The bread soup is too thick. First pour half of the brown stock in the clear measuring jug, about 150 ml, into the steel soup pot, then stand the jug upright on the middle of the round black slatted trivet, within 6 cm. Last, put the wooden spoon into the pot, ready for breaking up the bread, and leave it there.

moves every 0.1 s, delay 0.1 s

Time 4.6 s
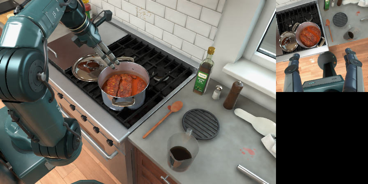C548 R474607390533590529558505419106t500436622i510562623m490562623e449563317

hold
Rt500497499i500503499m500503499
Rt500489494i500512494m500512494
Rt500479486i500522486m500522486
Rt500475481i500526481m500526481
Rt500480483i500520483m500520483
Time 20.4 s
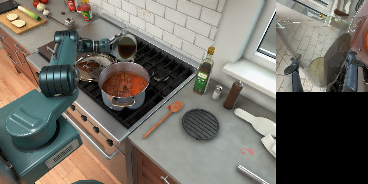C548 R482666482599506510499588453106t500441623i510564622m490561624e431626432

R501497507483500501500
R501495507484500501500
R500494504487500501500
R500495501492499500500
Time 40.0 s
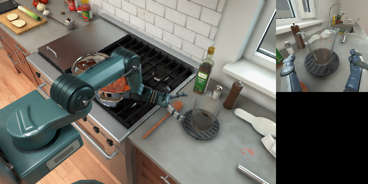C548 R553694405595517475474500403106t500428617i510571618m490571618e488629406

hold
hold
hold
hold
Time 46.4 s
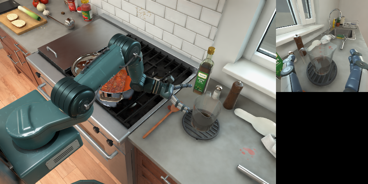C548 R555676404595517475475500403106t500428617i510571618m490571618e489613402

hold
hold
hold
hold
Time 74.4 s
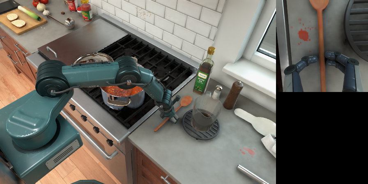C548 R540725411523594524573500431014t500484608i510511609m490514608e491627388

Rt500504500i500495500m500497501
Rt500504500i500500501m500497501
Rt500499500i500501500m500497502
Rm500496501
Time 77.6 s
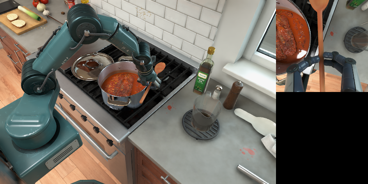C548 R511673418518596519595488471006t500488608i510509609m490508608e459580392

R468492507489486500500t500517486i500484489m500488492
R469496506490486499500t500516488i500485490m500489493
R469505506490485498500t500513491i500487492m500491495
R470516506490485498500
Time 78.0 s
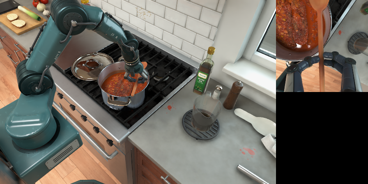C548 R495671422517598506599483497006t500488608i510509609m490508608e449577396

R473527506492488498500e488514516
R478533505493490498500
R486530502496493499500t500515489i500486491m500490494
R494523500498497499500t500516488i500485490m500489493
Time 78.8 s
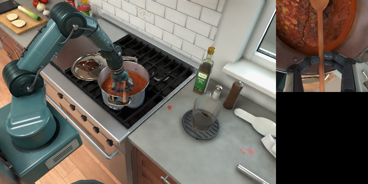C548 R485690424520598497597481515006t500488608i510509609m490508608e447588404

Rt500515488i500486490m500489493
Rt500517487i500484489m500488492
Rt500514490i500487491m500490494
Rt500512492i500489493m500492495
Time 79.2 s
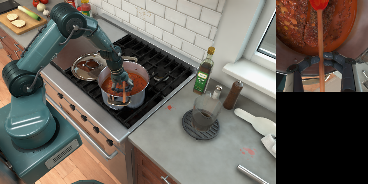C548 R485690425520598497597481515006t500488608i510509609m490508608e447588404

Rt500505497i500495497m500496498
Rt500499500i500501500m500501500
Rt500498500i500502500m500502500
Rt500497500i500504500m500503500
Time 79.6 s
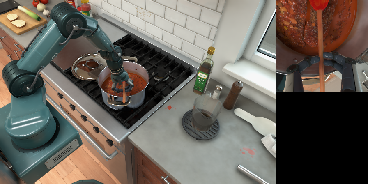C548 R485690425520598497597481515008t500487608i510509609m490510609e447588404

Rt500496500i500505500m500504500
Rt500490501i500511500m500510500
Rt500491500i500511500m500511501
Ri500508500
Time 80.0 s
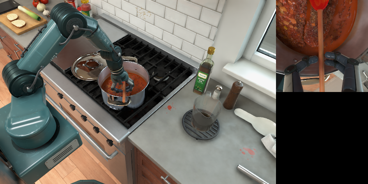C548 R485690425520598497597481515022t500480609i510517609m490516609e447588404

hold
hold
hold
Rt500501500
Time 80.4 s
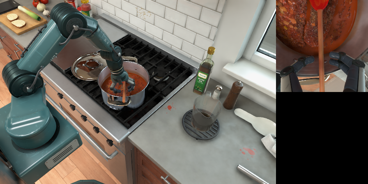C548 R485690425520598497597481515032t500476608i510522609m490522609e447588404

R500492498
R499482498t500499500i500502500m500502500
R497471499501499501500t500498500
R496461499502499501500i500502500m500502500
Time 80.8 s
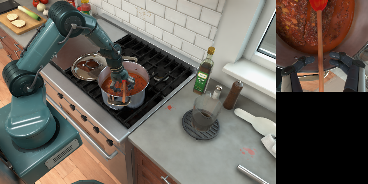C548 R484685425520598498597481516033t500476608i510523609m490523609e445583402

R497456498504500502500t500492500i500508500m500508500
R498456498506500504500t500498500i500502500m500502500
R499465499506499505500t500493502i500509504m500509504
R500476499504499504500t500494503
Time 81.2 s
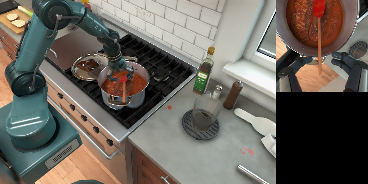C548 R483666425516599505597483515042t500471608i510528610m490528610e439572395

R501487498502500502500t500494503
R500495498
hold
hold
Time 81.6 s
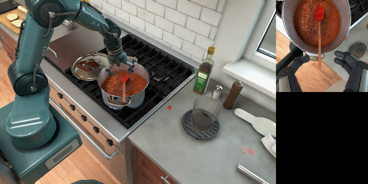C548 R483661425513599507598486515055t500465612i510534613m490534613e438571393

Rt500499501
hold
R501499498
R502499498
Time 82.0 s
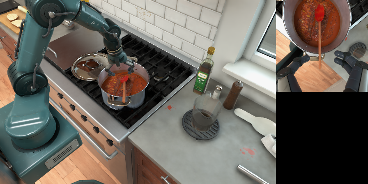C548 R483661425513599507598486515056t500464613i510534613m490534613e438571393

hold
R500500498
hold
hold
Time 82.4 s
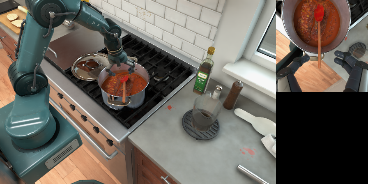C548 R483661424513599507598486515056t500464613i510534613m490534613e438571393

hold
hold
hold
hold
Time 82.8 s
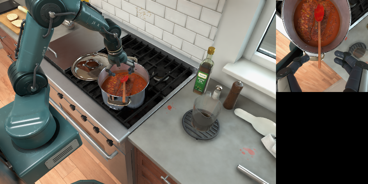C548 R483661424513599507598486515056t500464613i510534613m490534613e438571393

hold
hold
hold
hold
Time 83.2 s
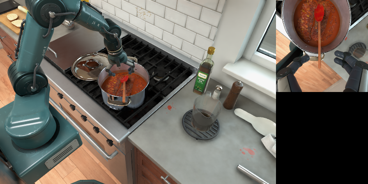C548 R483661424513599507598486515056t500464613i510534613m490534613e438571393

hold
hold
hold
hold
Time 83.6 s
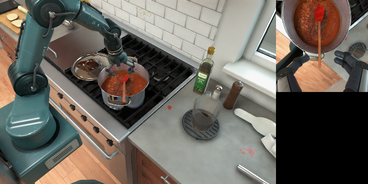C548 R483661424513599507598486515056t500464613i510534613m490534613e438571393

hold
hold
hold
hold
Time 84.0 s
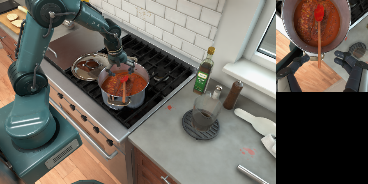C548 R483661424513599507598486515056t500464613i510534613m490534613e438571393

hold
hold
hold
hold
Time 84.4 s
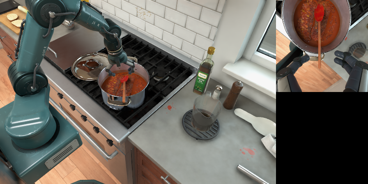C548 R483661424513599507598486515056t500464613i510534613m490534613e438571393

hold
hold
hold
hold
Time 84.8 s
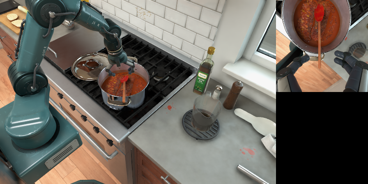C548 R483661424513599507598486515056t500464613i510534613m490534613e438571393

done
